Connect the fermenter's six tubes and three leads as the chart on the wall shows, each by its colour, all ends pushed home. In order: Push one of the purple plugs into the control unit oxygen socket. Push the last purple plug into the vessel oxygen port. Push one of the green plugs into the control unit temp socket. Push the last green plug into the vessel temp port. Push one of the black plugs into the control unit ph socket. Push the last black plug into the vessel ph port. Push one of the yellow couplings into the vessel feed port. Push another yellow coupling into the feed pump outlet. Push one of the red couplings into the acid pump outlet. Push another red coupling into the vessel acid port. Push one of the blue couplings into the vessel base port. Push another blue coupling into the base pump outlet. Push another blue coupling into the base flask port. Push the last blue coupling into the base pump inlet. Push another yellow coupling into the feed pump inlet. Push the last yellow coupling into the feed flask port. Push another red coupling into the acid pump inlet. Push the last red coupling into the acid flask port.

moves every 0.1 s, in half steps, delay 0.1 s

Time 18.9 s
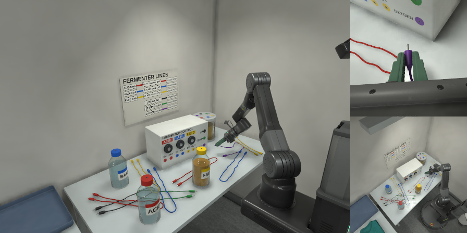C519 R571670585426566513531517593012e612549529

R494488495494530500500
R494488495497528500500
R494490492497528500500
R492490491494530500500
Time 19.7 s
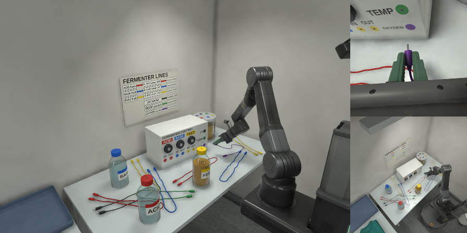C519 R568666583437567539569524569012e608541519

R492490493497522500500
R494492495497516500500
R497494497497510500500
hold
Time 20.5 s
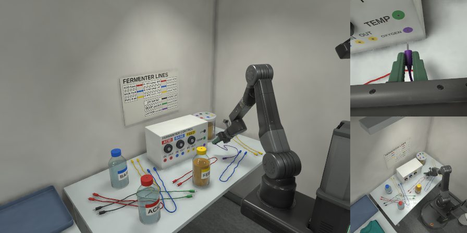C519 R567665582444568547579526556012e606539515

R497502500
R493508502
R488516505
R485522508
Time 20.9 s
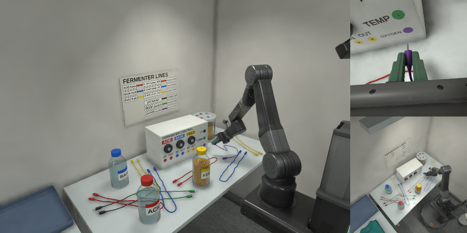C519 R565667583444568547579526556012e605541517

R479526511
R477530514
R480526514
R485520514
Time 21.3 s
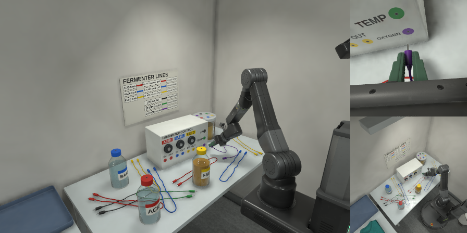C519 R560673586444568547579526556012e602546523

R491514508501500498500
R493508505
R497502500
hold
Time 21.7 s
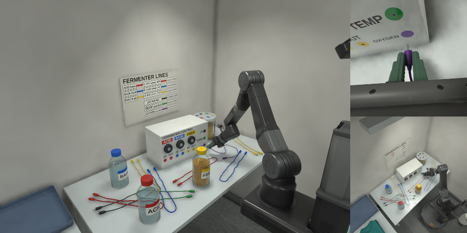C519 R559676588444569547579525556012e601548526

hold
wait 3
R497498503
R495498506
R493498508
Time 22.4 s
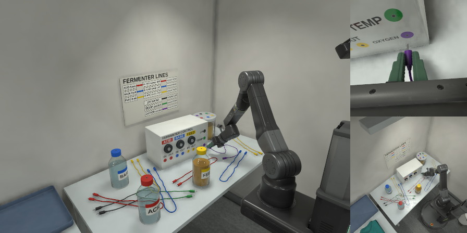C519 R558676589444569547579525556012e600548526

R493496508
R493498508
R493498508
hold
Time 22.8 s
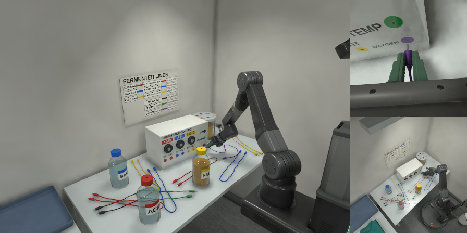C519 R557676591444569547579525556012e599549527

hold
hold
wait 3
R499498502
R496496505
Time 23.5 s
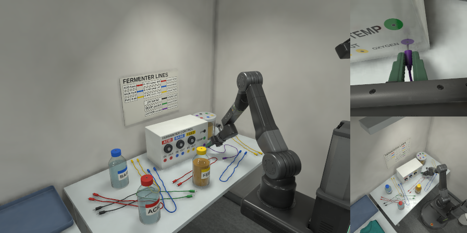C519 R557676592444569547579525556012e599549527

R495496503
R496498502
R497498503
R496498505
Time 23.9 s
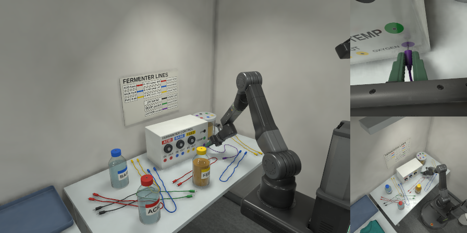C519 R556676593445569547579525556012e598549527

R495496506
R495496506
hold
hold
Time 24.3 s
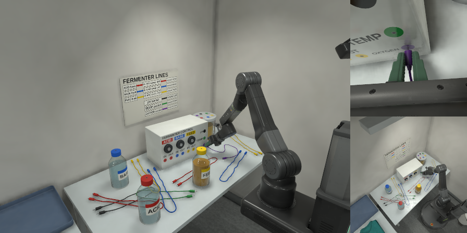C519 R555676594445569546579525556012e598550527

hold
R497496503
R496496505
R496496507
R494494510
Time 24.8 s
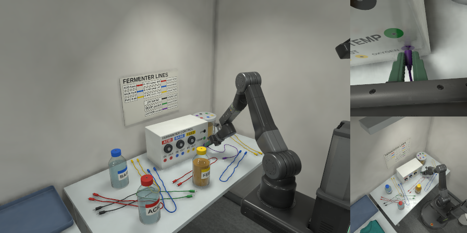C519 R555676594445569546579525556012e597550527

R492494512
R492494512
R494494510
hold
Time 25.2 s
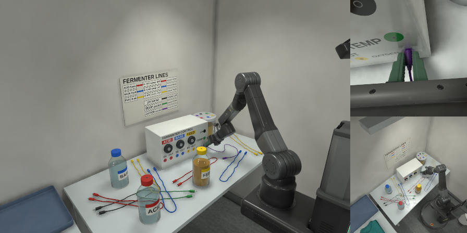C519 R554676595445570546579525556012e597550527

hold
R496494507
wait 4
R499496504
R500496503
R503496500
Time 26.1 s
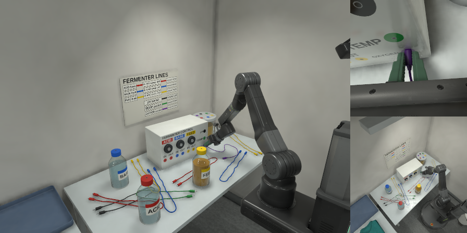C519 R554676595445569546579525556012e597550527

R504496498
hold
hold
hold
R505496494
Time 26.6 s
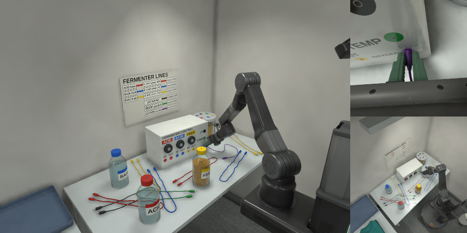C519 R554676595444569546578526556012e597550527

hold
hold
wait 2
R507496492
hold
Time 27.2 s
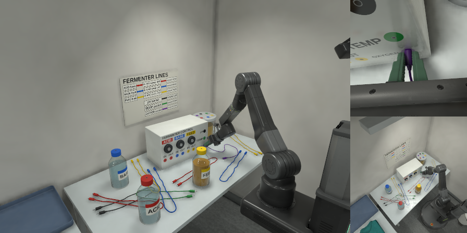C519 R554676595444569547579525556012e598550527

hold
hold
R505498497500500500516
R504498498
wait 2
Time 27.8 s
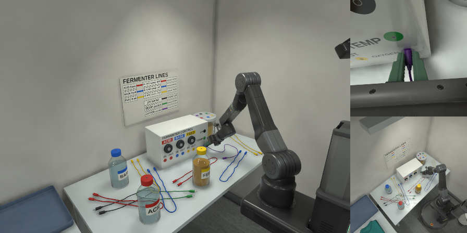C519 R555676595444568547578526556028e598550527

hold
hold
hold
R504494495
R508486494
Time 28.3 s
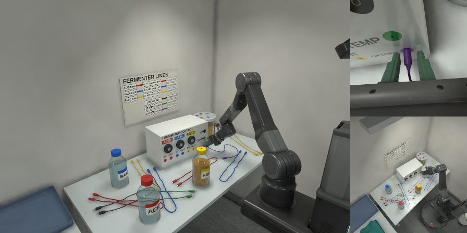C519 R555675595444569547579526556028e598550527

R512478489
R516472485
R521464479
R521460476500498500500
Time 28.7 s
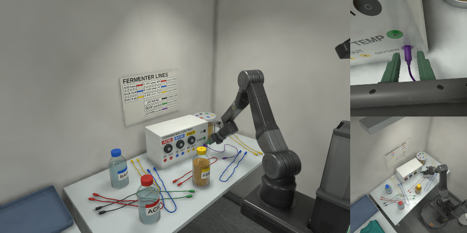C519 R559670592444569547579525556028e601545522

R523466477503492500500
R526474483503486500500
R529482488503480500500
R531490492504474498500
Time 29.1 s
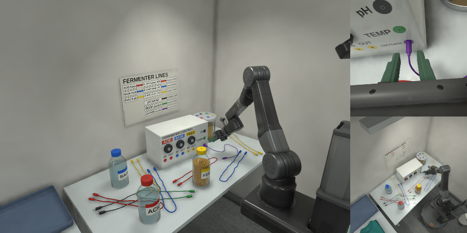C519 R564664588440568542573524564028e605541518

R532496497507468498500
R532498497507466498500
R532500497506466500500
R531498495506468500500
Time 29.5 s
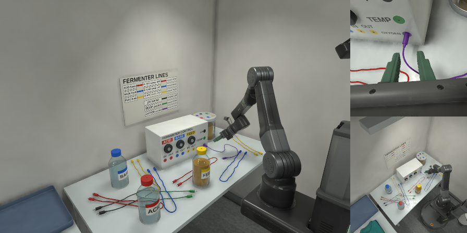C519 R572663588431567529554520582028e611543522

R532500494507468498500
R532500494507466498500
R531500495507466498500
R531500495507468498500
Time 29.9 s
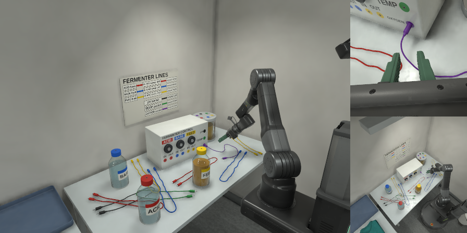C519 R579664587427566514532515594028e616546526

R531500495506466500500
R532500497506466500500
R534502495507468498500
R535500491507468498500
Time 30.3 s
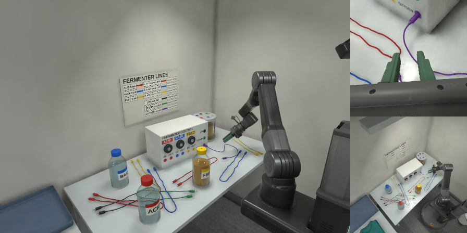C519 R586664587426567498507510599028e619550531

R532502491507466498500
R531506492506466500500
R529510494506466500500
R529516494507466498500
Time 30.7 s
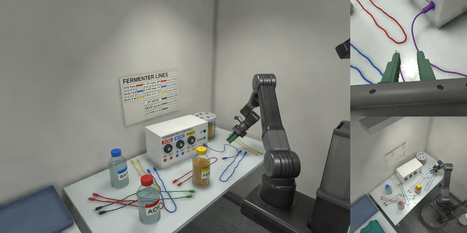C519 R594666585429568482481506598028e621555535

R525520493507468498500
R522522493507468498500
R519520493506470500500
R518516495504474498500
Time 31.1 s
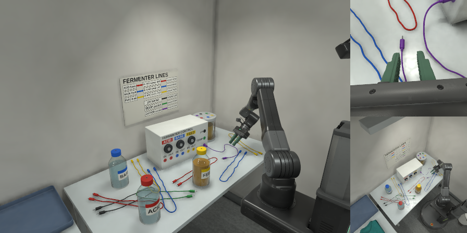C519 R599670585435570469458501591028e622561540

R514512496504482498500
R508506497503490500500
R504502495
hold
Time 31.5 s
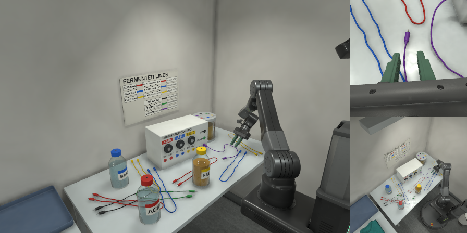C519 R601672584439570464449500586028e621563542

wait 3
R497502495
R489506491500504500500
R479514484501508498500
R472522478501510498500
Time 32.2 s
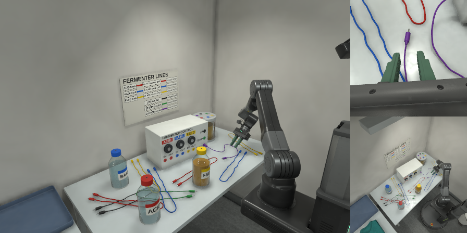C519 R600674583438571466451500587028e620562542

R464532474500514500500
R460538473500516500500
R460536473500514500500
R464532474500514500500
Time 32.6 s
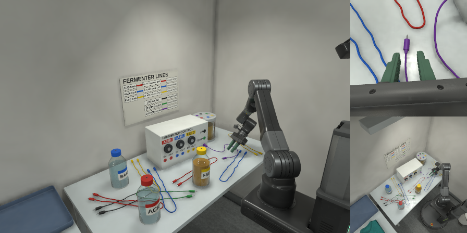C519 R591681578435571472461500592028e617563542

R472528478501512498500
R478524483501508498500
R485520490
R490514494
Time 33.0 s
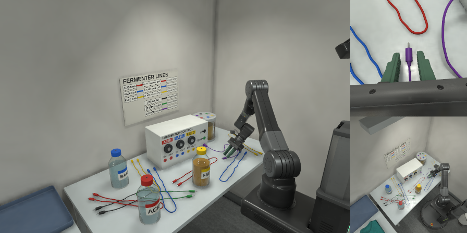C519 R585688574434571477468500595028e615564543

R493508496
hold
R498500499
hold
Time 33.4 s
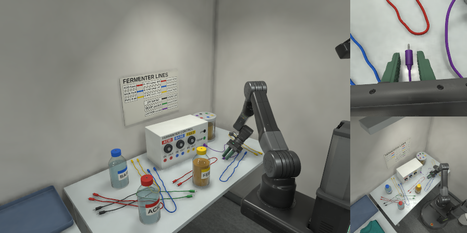C519 R584690574434571477468500595028e614565544

hold
hold
hold
R501498496502500501472
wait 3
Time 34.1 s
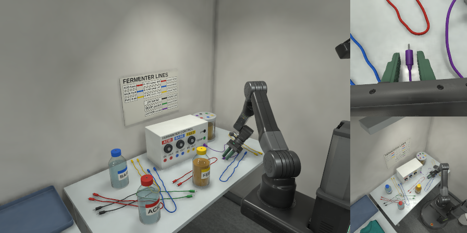C519 R584690573433571478468499595027e614565544

hold
R500500497
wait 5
R500496497
R500494497
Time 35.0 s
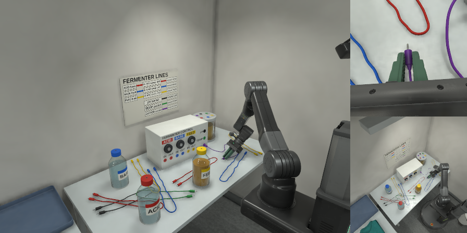C519 R584690573433571478468499595012e614565543

R500486497
R498478499
R498470499
R500462500
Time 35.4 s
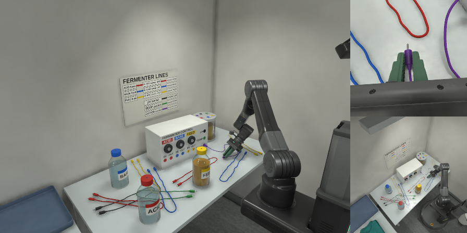C519 R584686573433571478468499595012e614562541

R499454504503498497500
R498448509505496494500
R497444516509494492500
R497444524512492489500
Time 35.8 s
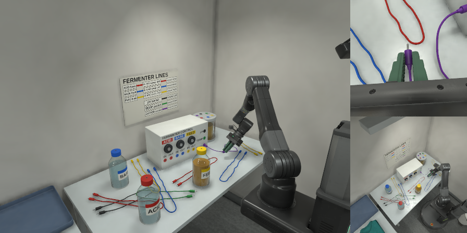C519 R584675576437574479465497594012e613554534

R495444530516490485500
R492444533517488483500
R495446539520486483500
R498448541520486483500
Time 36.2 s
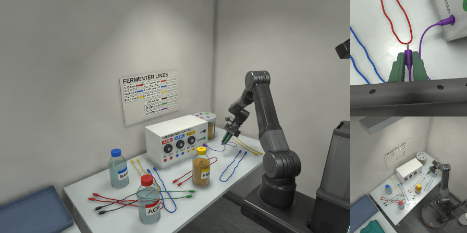C519 R583663584448584484456490589012e609547527

R498444541522488482500
R497440540522488482500
R495438539520486483500
R494438543519486482500
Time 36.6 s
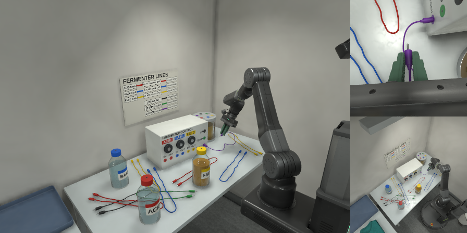C519 R582650593461592493445483582012e605543520

R494438540520488480500
R495440536522488482500
R495440533522486482500
R495440536522486482500
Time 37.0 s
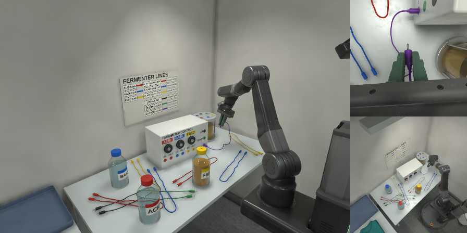C519 R581637602475597504434480573012e602540516

R494442537520488483500
R493446539520488483500
R486452541522486482500
R479458542522486482500
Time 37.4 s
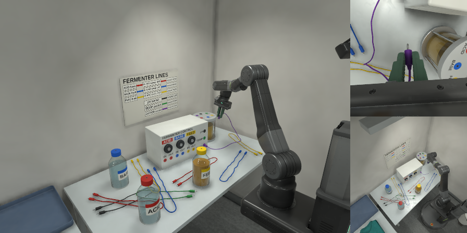C519 R579625612487598518425479562012e599539514

R469466542522486482500
R463472539522488482500
R457478537522488482500
R451482537522486482500
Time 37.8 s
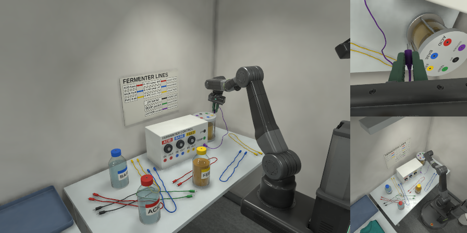C519 R571619621498595532416481551012e593542515

R454482540522486482500
R457480540520486483500
R458480538520486483500
R457480540522488482500
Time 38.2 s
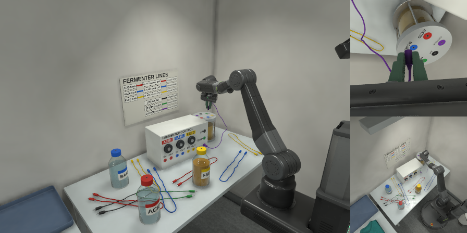C519 R561615630507588546409487539012e586546517

R453482538522488482500
R453480538522486482500
R458480535520486483500
R462480531518488486500
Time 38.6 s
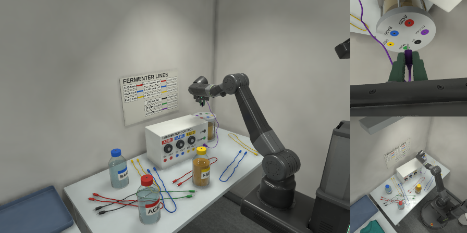C519 R551611639513579560404495528012e578551520

R469484526516490488500
R474490520514492491500
R482494511508496494500
R490496505505498497500
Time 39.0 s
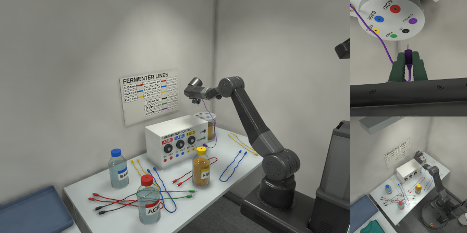C519 R545609644515572568403500522012e575555522

R497498503
R500498500
hold
hold
hold
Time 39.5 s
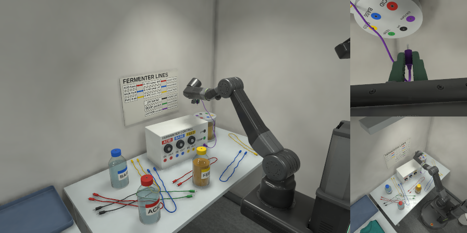C519 R544609645515571569402500522012e574555522

hold
hold
R503498497
hold
R501498498
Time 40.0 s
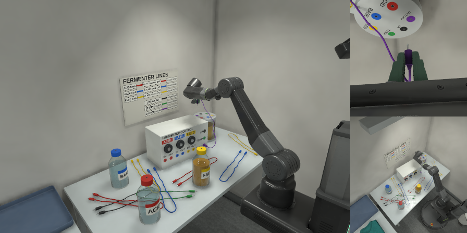C519 R545609645515571569402500522012e575555522

hold
R501498498
R501498498
R502500501500498500500
R502506504500494500500
R502514510501490498500
